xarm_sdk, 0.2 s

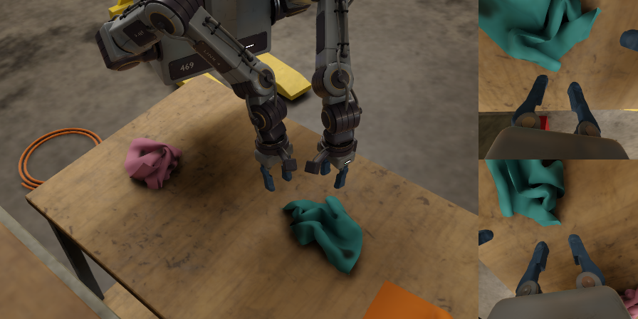R 395 -18 89, 20 4 -98, 17 -99 0, 32. L 445 93 90, 0 1 -100, -100 -9 0, 32. Base. Camera 1017 -397 927, -62 29 -73, 46 89 -4
right.set_servo_cartesian([395.1, -17.6, 88.6, -179.9, -12.0, 9.9])
right.set_gripper_position(378)
left.set_servo_cartesian([445.3, 93.3, 90.4, -179.8, 0.4, -85.0])
left.set_gripper_position(378)
base.move(0.0, 0.0, 0.0)

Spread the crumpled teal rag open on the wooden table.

right.set_servo_cartesian([409.4, -15.2, 49.6, -179.9, -12.0, 5.9])
left.set_servo_cartesian([449.0, 98.1, 50.4, -179.8, 0.4, -89.0])
